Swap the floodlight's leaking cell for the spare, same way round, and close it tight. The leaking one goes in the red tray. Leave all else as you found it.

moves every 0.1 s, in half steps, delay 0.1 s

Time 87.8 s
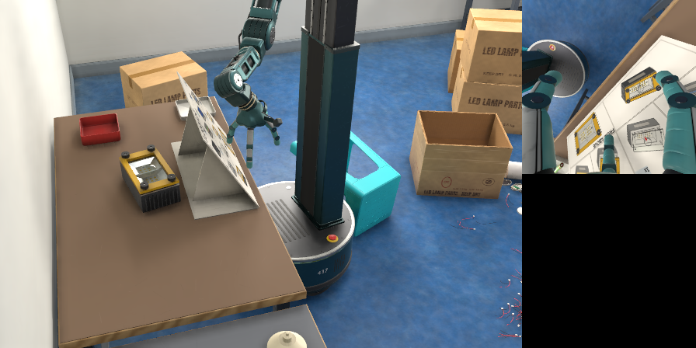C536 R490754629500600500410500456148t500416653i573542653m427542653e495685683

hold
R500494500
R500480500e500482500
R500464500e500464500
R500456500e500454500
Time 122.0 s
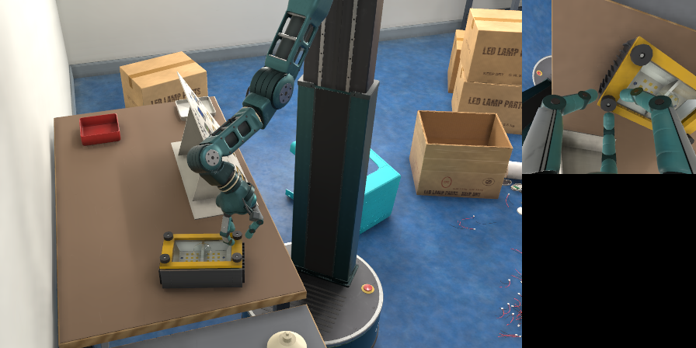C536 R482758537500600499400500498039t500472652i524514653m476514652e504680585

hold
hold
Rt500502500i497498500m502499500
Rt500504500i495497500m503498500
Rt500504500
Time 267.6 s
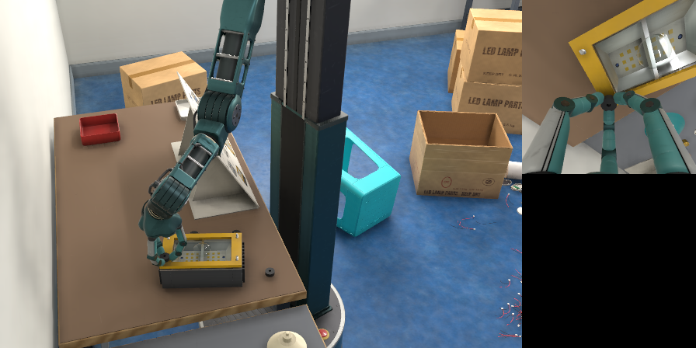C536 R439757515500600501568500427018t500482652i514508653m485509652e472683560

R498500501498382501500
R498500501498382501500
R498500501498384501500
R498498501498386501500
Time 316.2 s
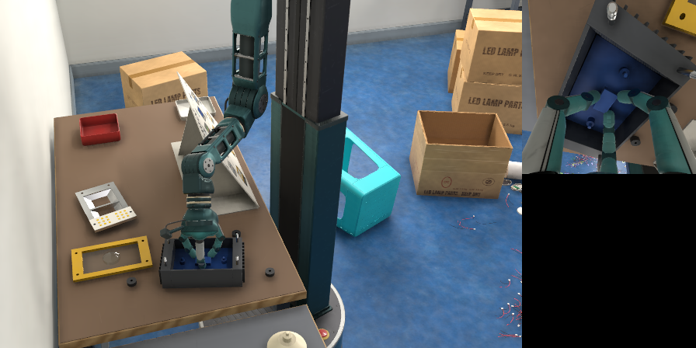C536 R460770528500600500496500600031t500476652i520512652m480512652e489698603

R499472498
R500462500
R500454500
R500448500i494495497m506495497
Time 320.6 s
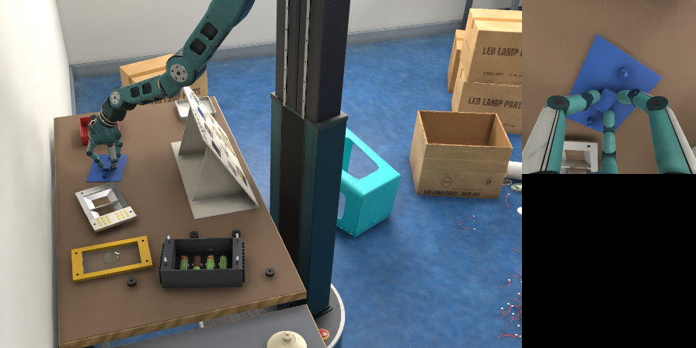C536 R376777642498600498600502504030t500475652i520511652m480511652e446684624

Ri497493498m503493498
Rt500505499i498496499m501497499
Rt500500499i499500500m501500500
Rt500499500i501501500m499501500
R502500499t500499500i502501500m498501500
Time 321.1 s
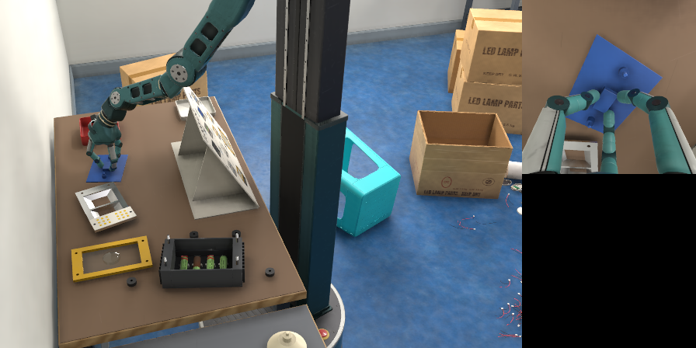C536 R376777642498600498600502504032t500474653i520512652m480512652e446684623

Rt500499500i502501500m498501500
Rt500498500i503502500m497502500
Rt500497499m497502500
Ri502501500m497502500
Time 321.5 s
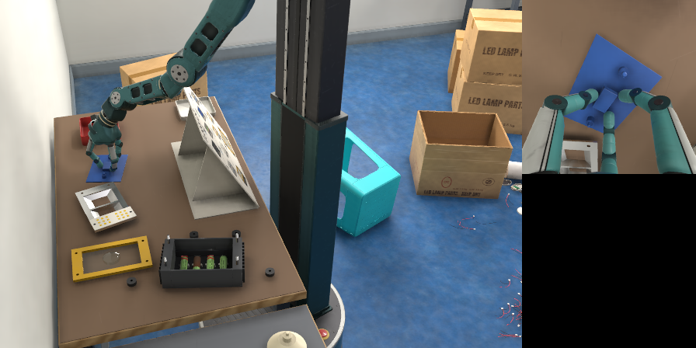C536 R376777642498600498600502504037t500472653i523513652m477513652e446684623

Rt500499500i502501500
Rm498501500
R500488500
R499468498
R499454482501484502500
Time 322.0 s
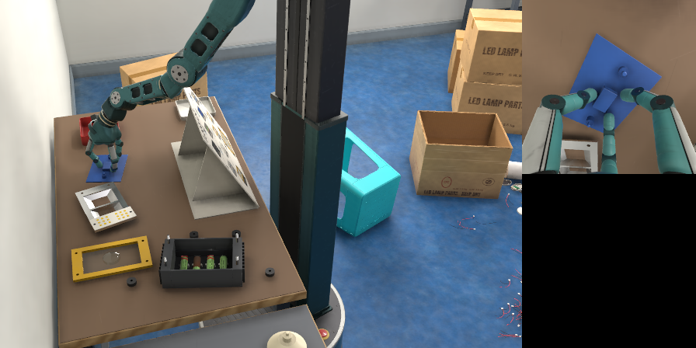C536 R376776642498600498600502504042t500470653i525514652m474515652e447684623

R496448454503456501500i501501501
R494454422502426499500
R490464399502404499500
R488472387502392499500
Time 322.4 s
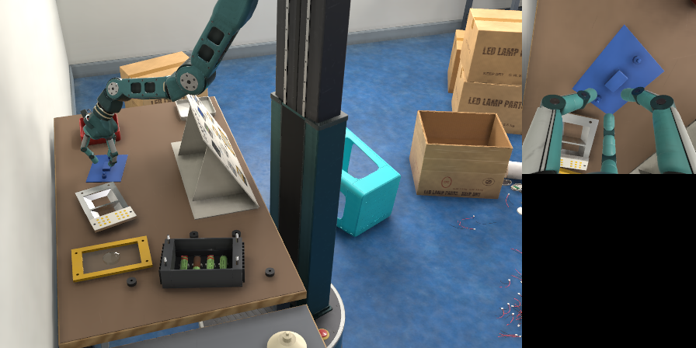C536 R375767633498600499595502532043t500470653i526515653m474515652e452688619

R486474383500390500500
R488472382500388500500
R489472381500388500500
R490472383500388504500
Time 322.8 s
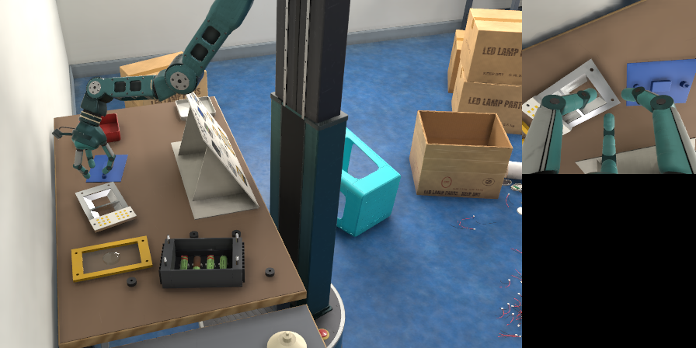C536 R373761610498600500544501590044t500470653i526515653m474515652e444684614

R490472383501388513500
R492474382503390521500
R492474382505390525500
R493474384507390524500
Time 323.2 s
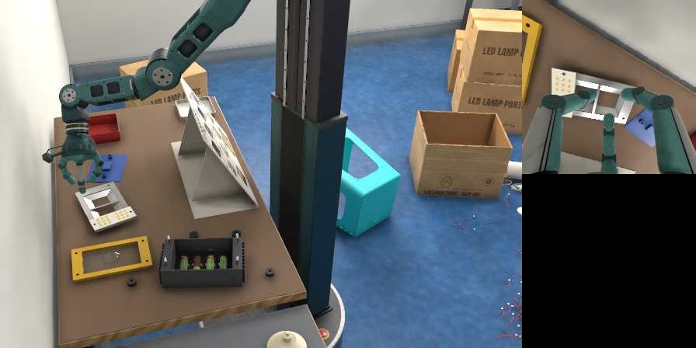C536 R371755585489599499466497594044t500470653i526515653m474515652e434677604

R493472384510390525500
R499474390512392525500
R508478398514394524500
R529482414519394517500
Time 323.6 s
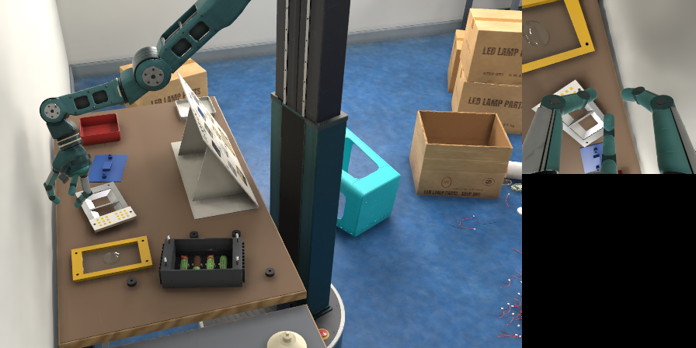C536 R369750561475596491411480541044t500470653i526515653m474515652e428669590

R551486429526392508500
R566492446526400506500
R574498464522414506500
R578502478517424509500
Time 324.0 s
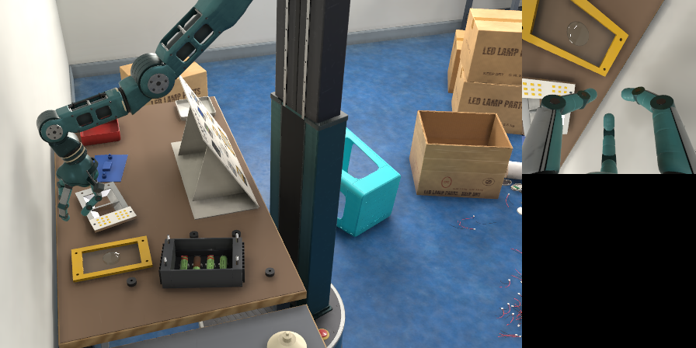C536 R378747545475596486411472465044t500470653i526515653m474515652e433669576

R584502482513422515500
R593504481511416524500
R602504480512408525500
R607504477521402513500
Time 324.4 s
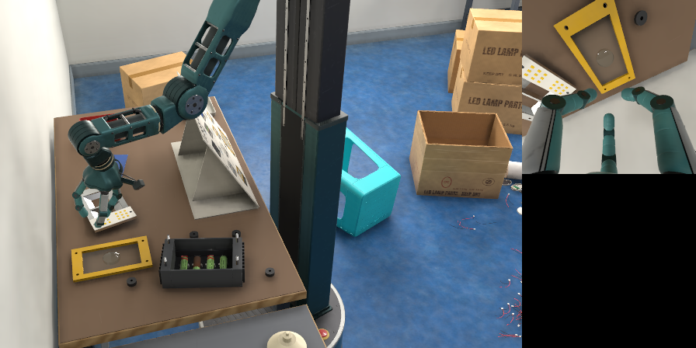C536 R396747541474595482449470419044t500470653i526515653m474515652e454684578

R610504474530396504500
R609504472534394499500
R609504472530392496500
R611504473529390495500
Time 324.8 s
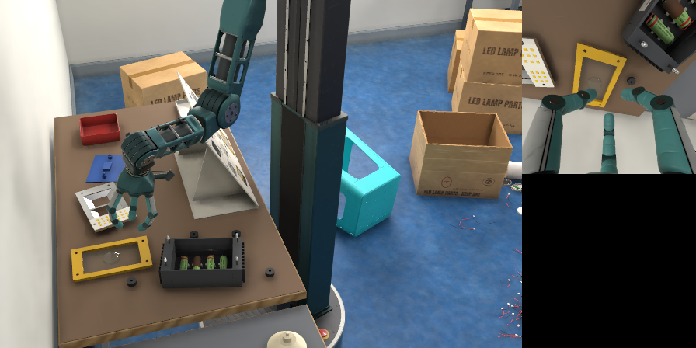C536 R418748536482597483519487403044t500470653i526515653m474515652e472692581

R614504473527390494500
R614504473526390492500
R611504475520392491500
R604506477515396494500
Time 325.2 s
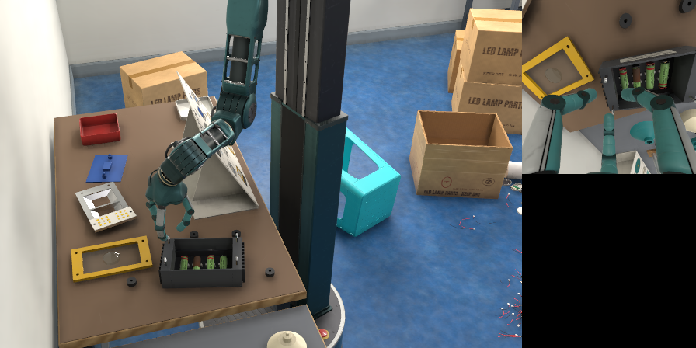C536 R442749530496600495583501445044t500470653i526515653m474515652e482695585

R586512481507416496500
R550526490501452497500
R519530496498482497500
R503520501
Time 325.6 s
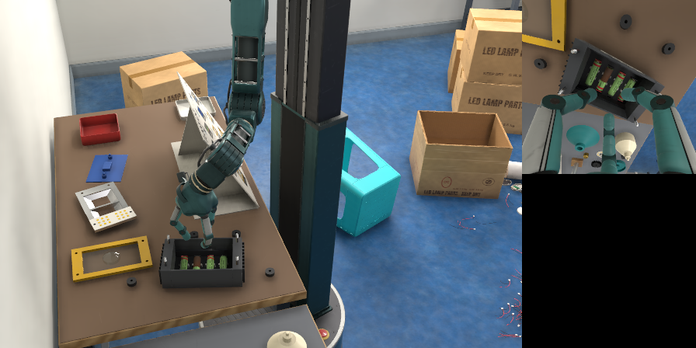C536 R460751526499600501600501500044t500470653i526515653m474515652e488697591

hold
hold
R500500500500500500500
R500506500t500505500i496497500m503498501
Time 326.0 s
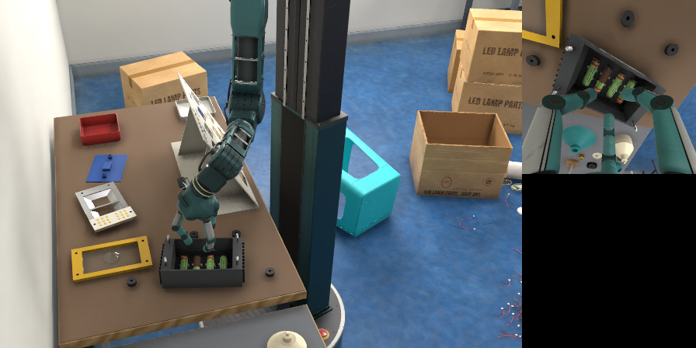C536 R460754526500600500600500502044t500470653i526515653m474515652e488697592

R495520499i495497500
R492532498499500498500t500506500i495497500m504498500
R490540499t500505500i495497500m505497500
R491542501499498498500t500504499i495497498m506497498
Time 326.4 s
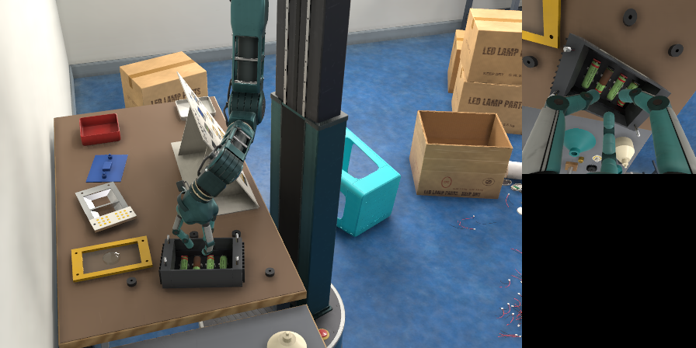C536 R459758526501600500600499502035t500475653i522513653m477513653e488697591

R491538501499498498500t500501500i498499500m501499500
R493530500m501499500
hold
R498504501500500500500
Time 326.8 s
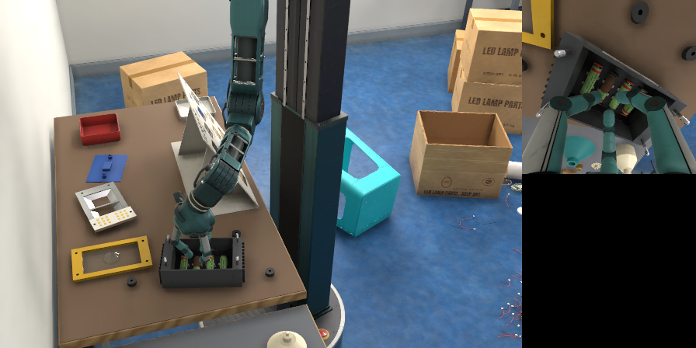C536 R458766526502600500600498503027t500478653i519511653m480511652e487696590

hold
hold
R500528500
R500554500
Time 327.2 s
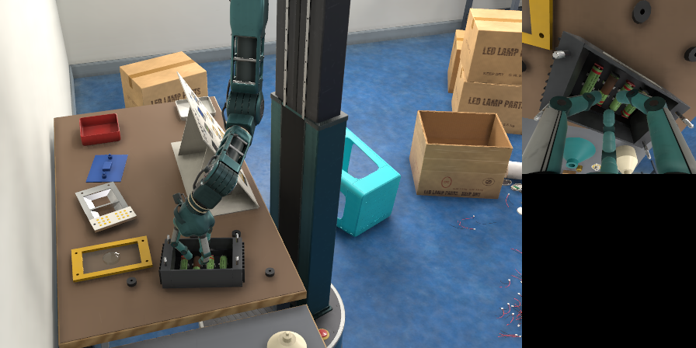C536 R457767526502600500600498503027t500478653i519511653m481511652e487696590

R500554500
R500536500
R500518500
hold
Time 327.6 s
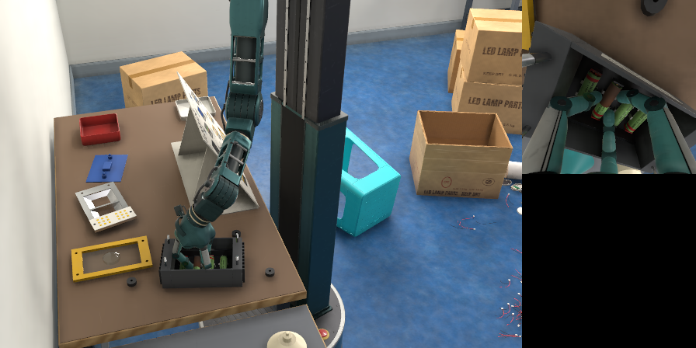C536 R457776526502600500600498503027t500479652i519511653m481511652e486696588

hold
hold
Rt500501500i498499499m502499500
Rt500505498i493496497m506497497
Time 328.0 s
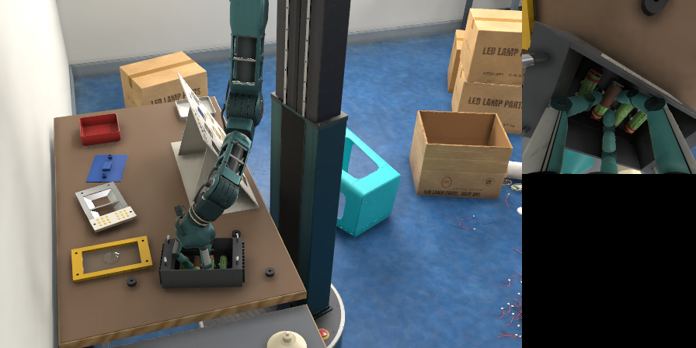C536 R457776526502600500600498503027t500479652i519511653m481511652e486696588

Rt500506497i491495496m508495496
Rt500506498
Rt500505498m507496497
hold
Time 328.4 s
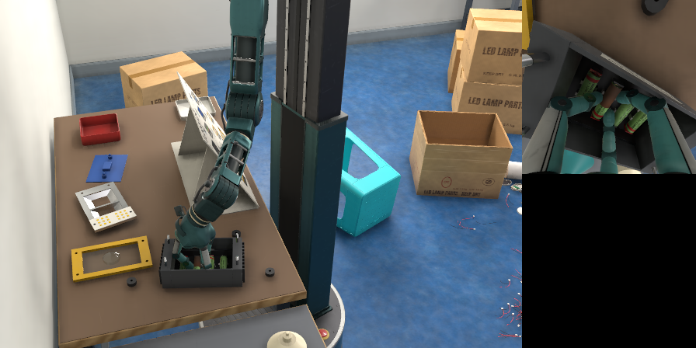C536 R457776526502600500600498503025t500480652i518511652m482510652e486696588

hold
R500504500
R500502500
R500500500
R500498500
R500498500
R500496500
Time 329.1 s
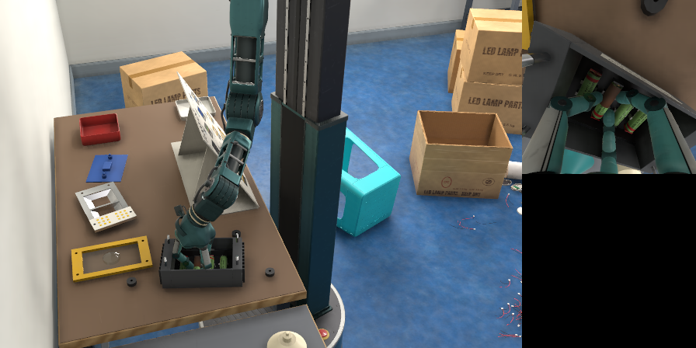C536 R457776526502600500600498503024t500480652i518510652m482510652e486696588

R500486500
R500476500i496497498m505497498
R499468498i496498498m505497498
R500468500
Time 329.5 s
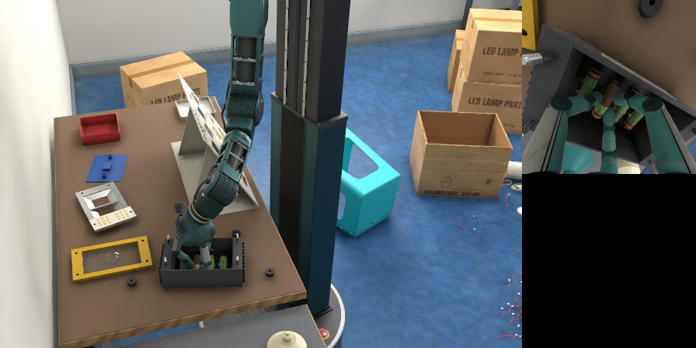C536 R457773526502600500600498503020t500480652i514508651m484509651e487696589

R500478500
hold
hold
hold
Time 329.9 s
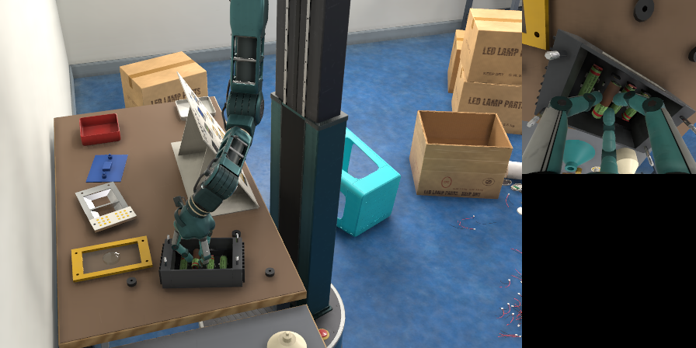C536 R457768526502600500600498503019t500479652i514508650m485509651e487696590

R498478501
R498454501
R500440500
R500438500
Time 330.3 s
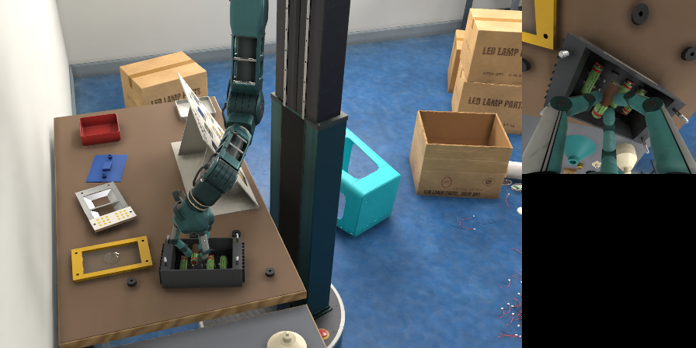C536 R457762526502600500600498503019t500479652i514508650m485509651e487697591

R497434502
R487430505
R461426513502504499500
R437426523
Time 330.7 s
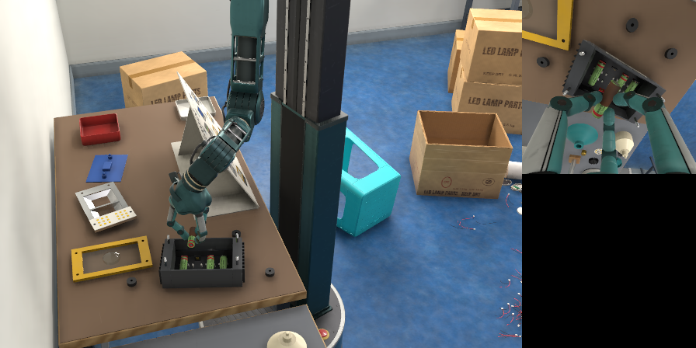C536 R455748527502600500600498503019t500479652i514508650m485509651e487697592

R419426531501506502500
R410428536501506502500
R404428537501508502500
R404428537501508502500
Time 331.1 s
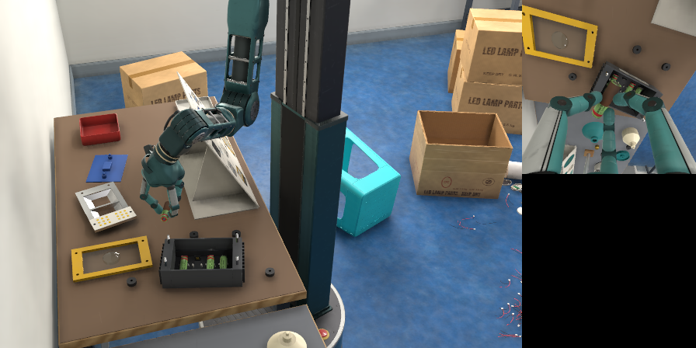C536 R438733534502600500600498499019t500479652i514508650m485508651e483696590

R405428536501506502500
R405428536501506502500
R405428536501506502500
R407430535501506502500
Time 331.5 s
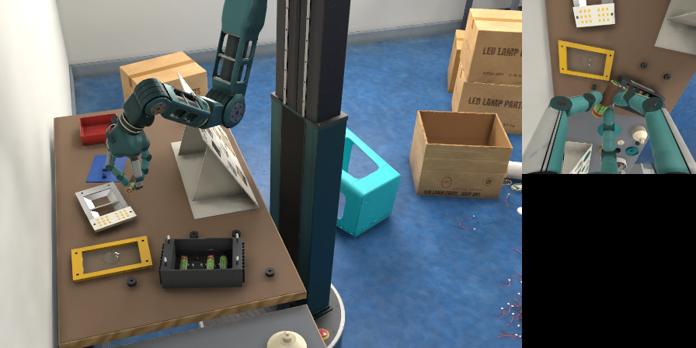C536 R418717541501600500600499494019t500479652i514508650m485508651e473693585

R425442530501506502500
R446458522
R472478512501502502500
hold
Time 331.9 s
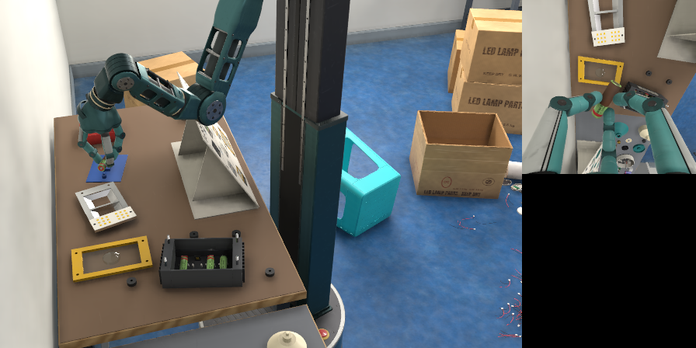C536 R404707547501600500600499490019t500479652i514508650m485508651e461689580

hold
R502500499
B499500499
B493500493
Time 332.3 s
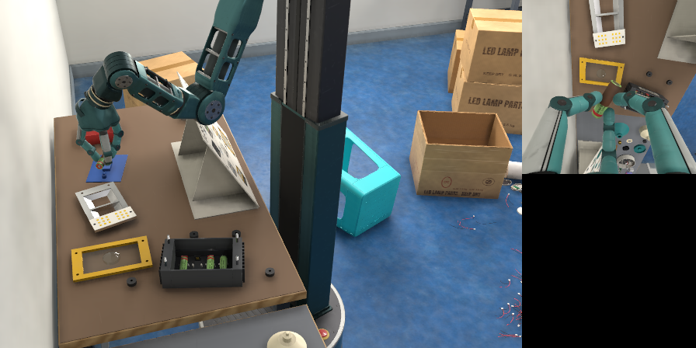C536 R403706547501600501600500490019t500479652i514508650m485508651e460688580

B481500481
B468501465
R507494508 B455502450
B446503440
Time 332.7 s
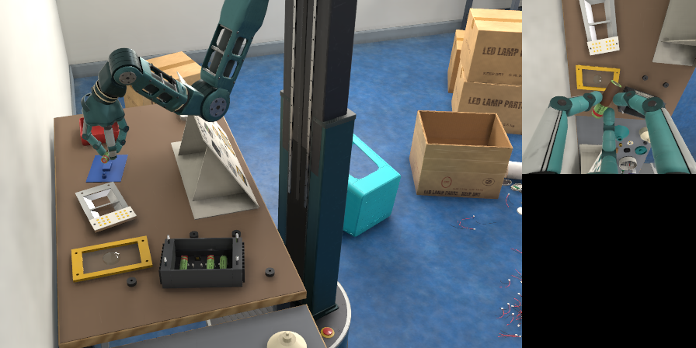C536 R406707558501600501599499484019t500479652i514508650m485508651e465688586

B439504434
R504498502 B435505430
B435505432
B438504437
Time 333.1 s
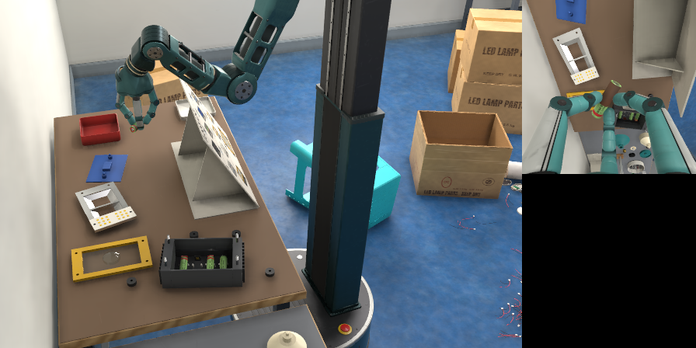C536 R420706592501600500594499465019t500479652i514508650m485508651e481688606

B445504443
B454503452
B465502465
R494504495500500500500 B478501481
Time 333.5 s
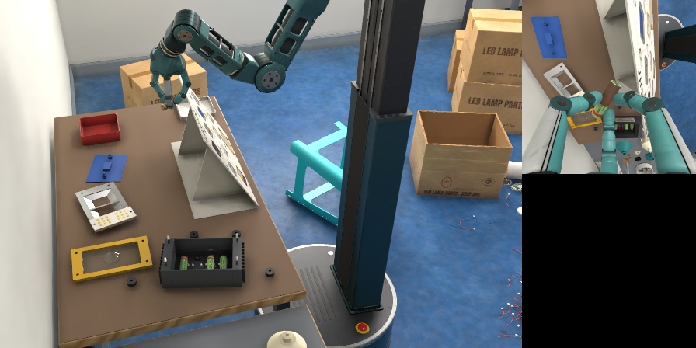C536 R437706617500600500587500451019t500479652i514508650m485508651e499688623

B492501492
R492504494 B500501492
B501501481
B500501466
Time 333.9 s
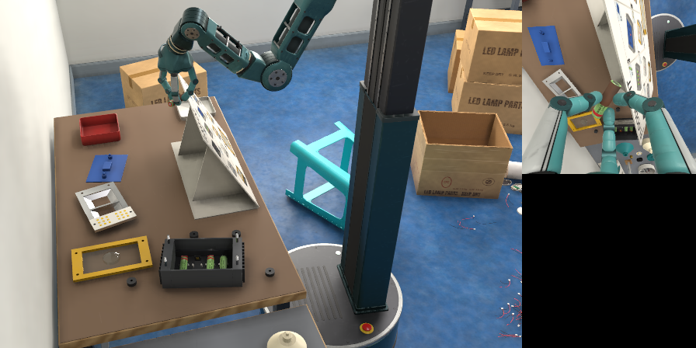C536 R439706621500600500585500448019t500479652i514508650m485508651e505688626

R504498505 B500501454
B500501443
R502498504 B500501434
B500501428
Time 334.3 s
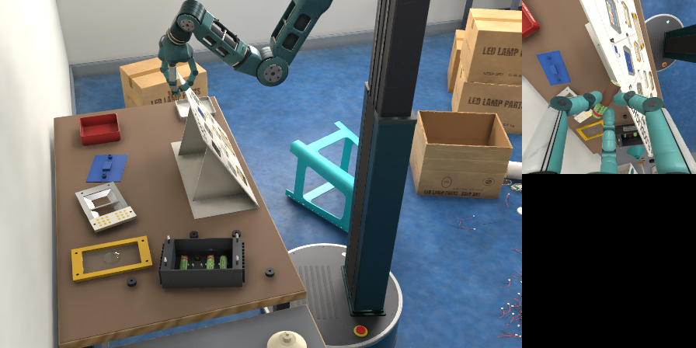C536 R438706639500600500577500436019t500479652i514508650m485508651e503688633

B500501424
R497500501 B500501421
B501501420
B501501422
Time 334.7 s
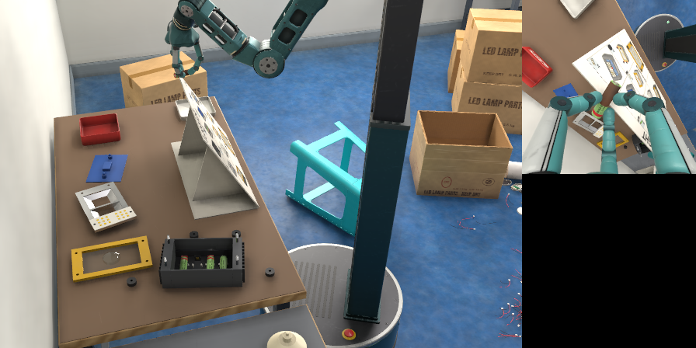C536 R440706667500600500561500421019t500479652i514508650m485508651e503688646

B500501425
R500500498 B500501432
B500501440
B501501450
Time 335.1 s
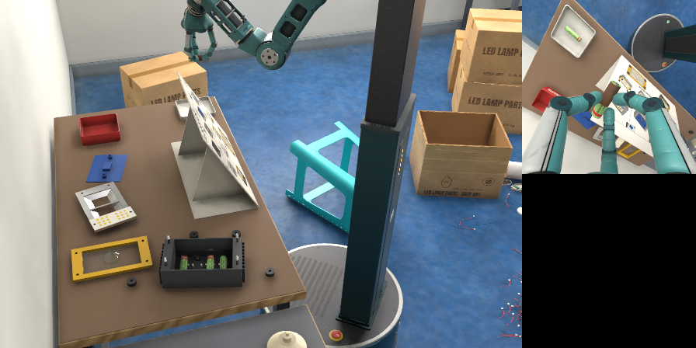C536 R449706692500600500543500410019t500479652i514508650m485508651e506688659

B501501461
B501501473
R500500498 B500501485
R498500496 B503501499
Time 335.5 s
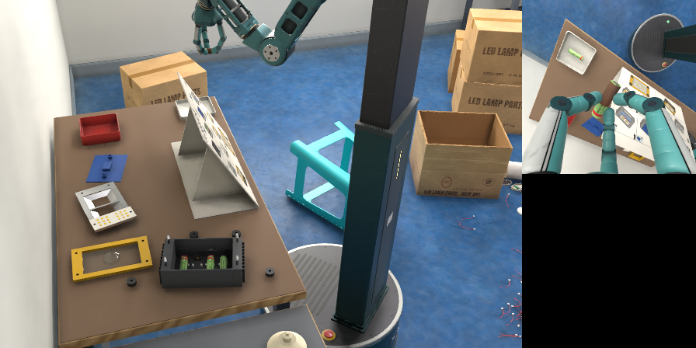C536 R455706704500600500534500406019t500479652i514508650m485508651e509688666

B512501514
B524502526
R492502500 B536502533
B546502539
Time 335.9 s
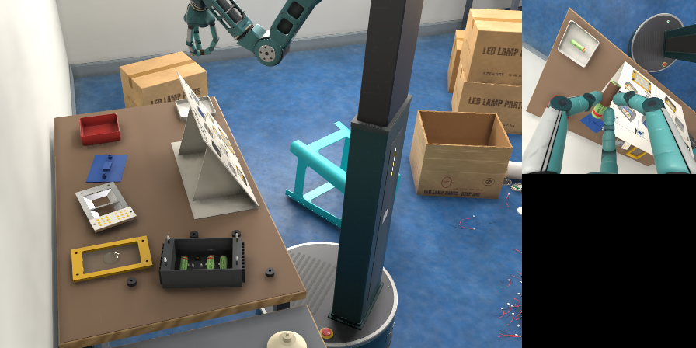C536 R446706698500600500540500408019t500479652i514508650m485508651e503688665

B554503549
B561503558
R498500496 B565503563
B567504567
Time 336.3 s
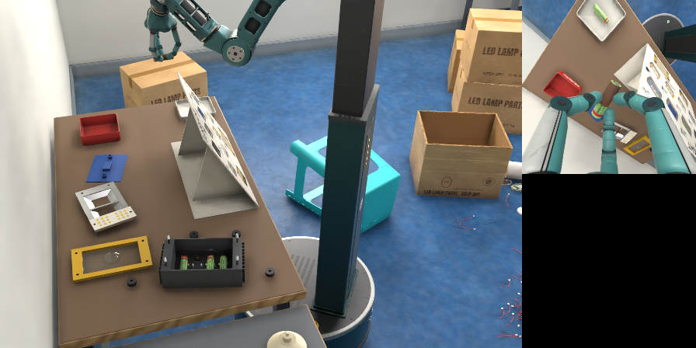C536 R415706689500600500554500416019t500479652i514508650m485508651e480688665

B567504570
B565503566
B560503562
B554502557
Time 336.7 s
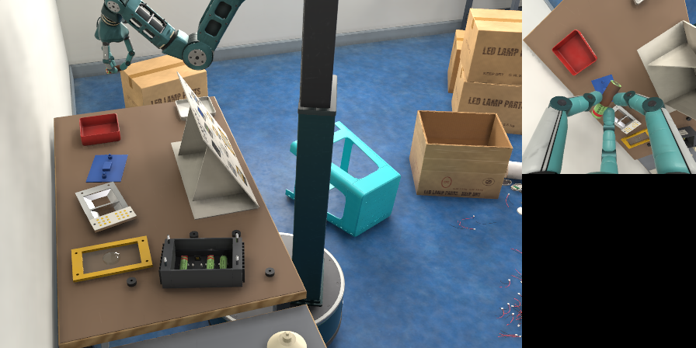C536 R382707668501600500571500429019t500479652i514508650m485508651e451688659

B546502548
B536501537
R506498501 B524500525
B513500511
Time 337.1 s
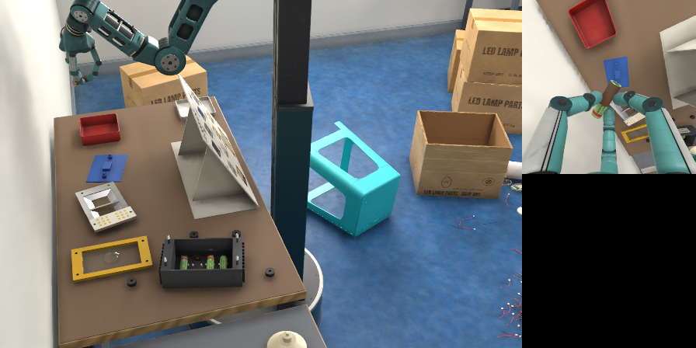C536 R364707651501600500580500440019t500479652i514508650m485508651e432688650

R506496506
hold
hold
hold
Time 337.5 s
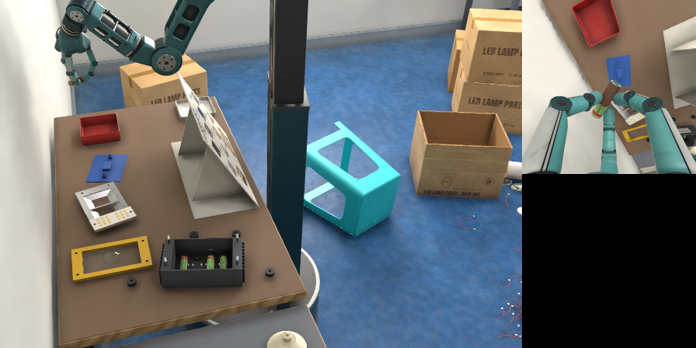C536 R362706651500600500580500440019t500479652i514508650m485508651e428688649

hold
hold
R500500500
hold
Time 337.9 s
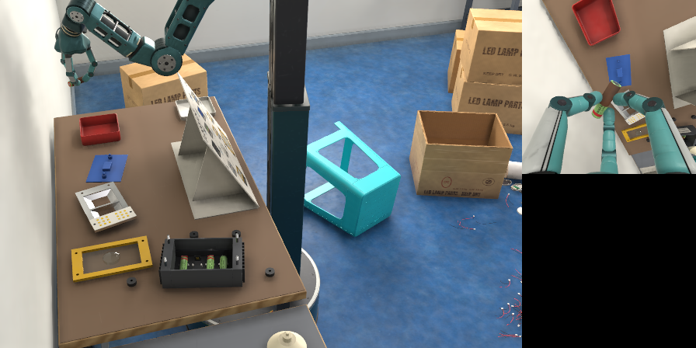C536 R362706650500600500580500440019t500479652i514508650m485508651e428688649

hold
hold
R497520514500502500500
R493542533500504500500
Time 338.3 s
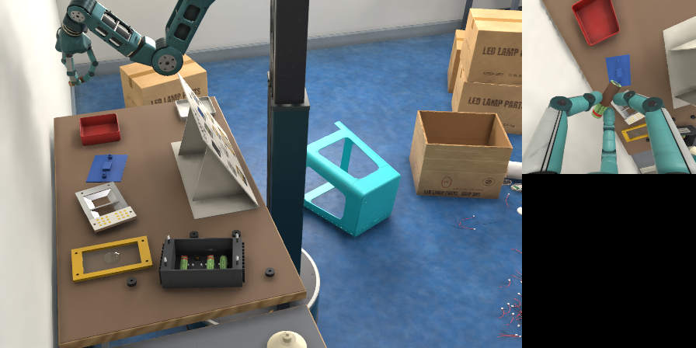C536 R363706650500600500580500440019t500479652i514508650m485508651e428688649

R494566552500508500500
R493576562500508500500
R491584569500510500500
R491586569501510503500
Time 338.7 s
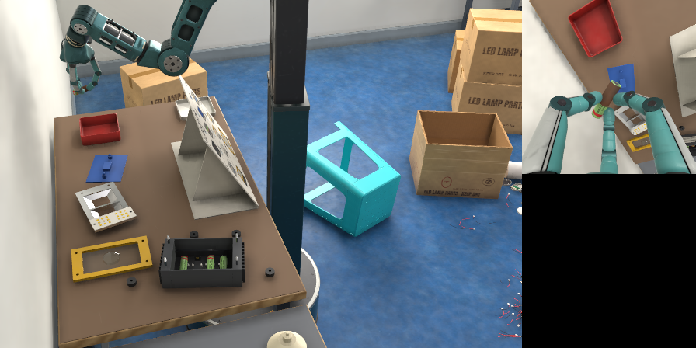C536 R361721661501600500577499437019t500479652i514508650m486508651e433691653

R490586568501510503500
R491586566502508501500
R490586568502508501500
R491586569501510503500
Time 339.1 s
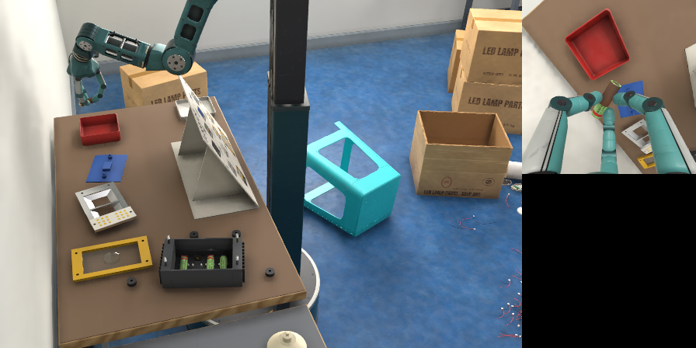C536 R359739675501600500573499431019t500479652i514508650m486508651e436692658

R490584568501510503500
R491580566501510503500
R493566553
R495546538502504501500
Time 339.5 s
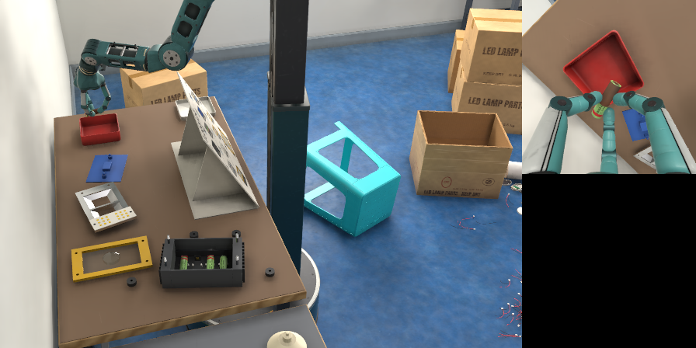C536 R357756689501600499568499426019t500479652i514508650m486508651e434691663

R495524520502504501500
hold
R500500500
hold
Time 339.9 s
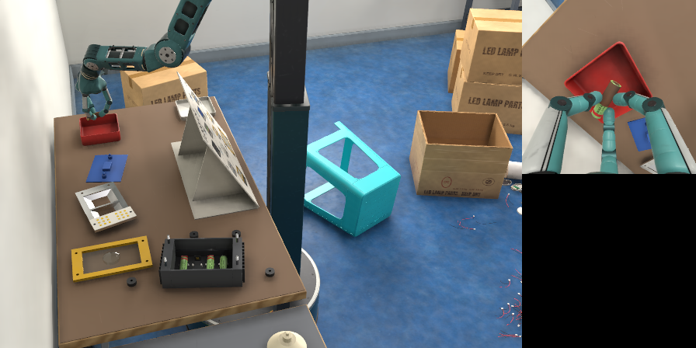C536 R357761693500600500566500425019t500479652i514508650m486508651e431689665

R501504498
R504522497
R506544497
R505556498
